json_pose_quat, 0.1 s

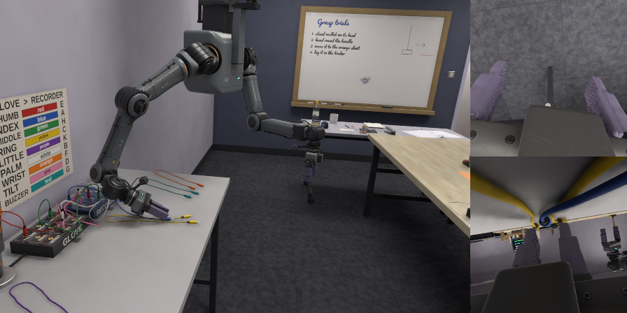R 78 -541 829, 74 45 -50, -52 85 0, 26. L 489 49 875, 0 0 -100, 0 -100 0, 94. Base. Camera 804 -1567 1436, -38 88 -29, 91 41 5
{"right": {"position": [0.078, -0.541, 0.829], "rotation": [0.481, -0.234, 0.834, 0.136], "gripper": 0.026}, "left": {"position": [0.489, 0.049, 0.875], "rotation": [0.000, -1.000, 0.000, 0.000], "gripper": 0.094}, "base": [0.000, 0.000, 0.000]}

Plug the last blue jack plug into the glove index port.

{"right": {"position": [0.078, -0.541, 0.824], "rotation": [0.480, -0.234, 0.835, 0.134]}}
